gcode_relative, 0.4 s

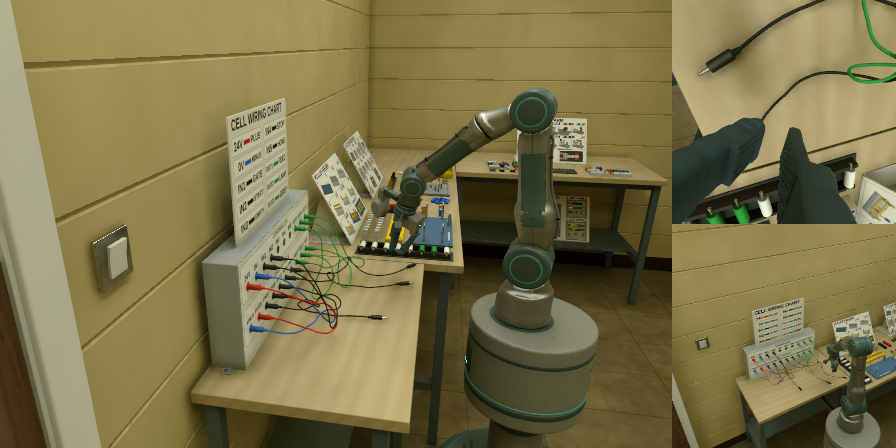R 429 -105 102, 24 -22 -94, 91 -28 30, 19. Base. Camera 125 1365 716, 30 -89 -34, -95 -32 0

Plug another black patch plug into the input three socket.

G91 G1 X-39.1 Y-56.7 Z-35.7 A-0.9 B-4.2 C-14.0 S18.8
